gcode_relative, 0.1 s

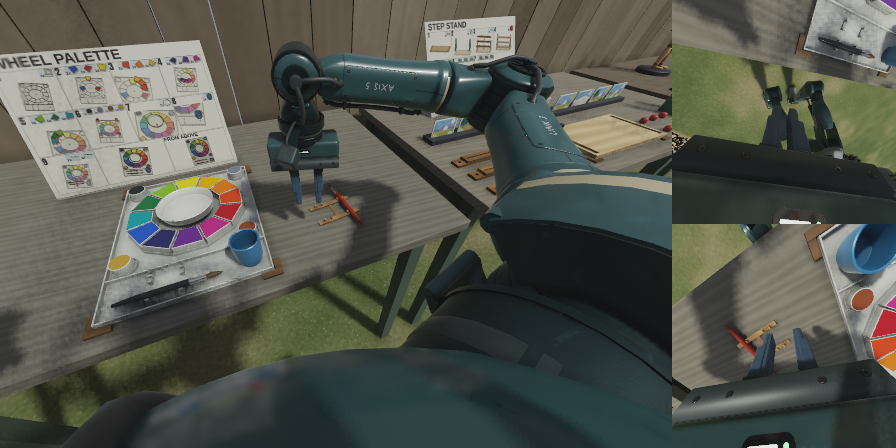R 414 -243 84, 0 0 -100, 54 84 0, 26. L 376 223 133, -8 -28 -96, -27 -92 29, 9. Base. Head -39 46. Camera 92 -51 388, 54 -44 -72, -63 -78 0

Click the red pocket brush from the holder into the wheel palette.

T1 G91 G1 X0.5 Y-15.5 Z-4.1 A0.3 B-0.1 C4.1 S26.2
T2 G91 G1 X0.0 Y0.0 Z0.0 A0.0 B0.0 C0.0 S9.7
